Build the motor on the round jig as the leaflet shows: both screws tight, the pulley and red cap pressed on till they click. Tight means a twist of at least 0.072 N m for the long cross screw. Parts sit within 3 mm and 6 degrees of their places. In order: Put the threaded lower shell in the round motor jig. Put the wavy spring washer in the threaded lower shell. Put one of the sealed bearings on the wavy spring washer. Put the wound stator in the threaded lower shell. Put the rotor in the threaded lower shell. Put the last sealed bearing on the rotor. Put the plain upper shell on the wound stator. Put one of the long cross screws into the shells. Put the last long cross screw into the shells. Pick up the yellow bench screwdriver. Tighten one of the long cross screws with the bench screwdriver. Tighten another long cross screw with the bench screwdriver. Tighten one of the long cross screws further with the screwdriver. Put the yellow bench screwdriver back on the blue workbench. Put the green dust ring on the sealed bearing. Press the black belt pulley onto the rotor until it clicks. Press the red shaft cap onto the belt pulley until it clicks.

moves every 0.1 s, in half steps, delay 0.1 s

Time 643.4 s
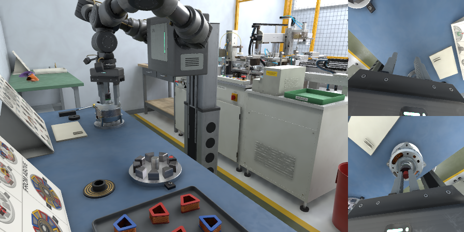C517 R422560533500600500502500600015e394466582 L439558473500600500404500527045e479467432

hold
hold
hold
hold
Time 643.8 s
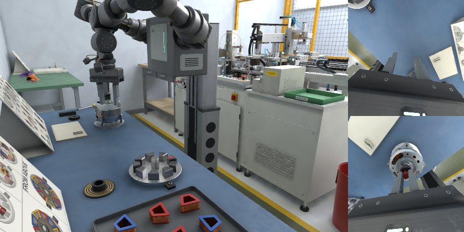C517 R422560533500600500502500600015e394466582 L439558472500600501404500527045e479467432

hold
R502498501
R502500501500500500515
hold
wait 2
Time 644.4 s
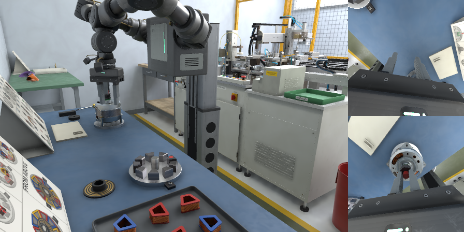C517 R422560533500600500502500600030e394466582 L439558472500600500404500527045e479467432

hold
hold
R498472504
R494448512500500500540
